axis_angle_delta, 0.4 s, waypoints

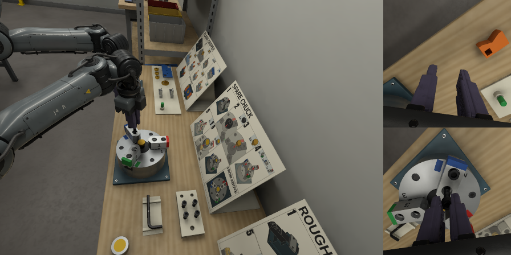R 343 65 173, 5 -3 -100, 46 89 0, 13. L 276 278 132, 0 0 -100, 67 74 0, 30. Base. Camera 404 -433 663, 20 68 -70, 98 -13 15

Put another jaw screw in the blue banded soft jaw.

right position: 0.0 0.0 -2.8; rotation: 0.42 -0.87 0.26 0.1; gripper: 0.0
base: 0.0 0.0 0.0
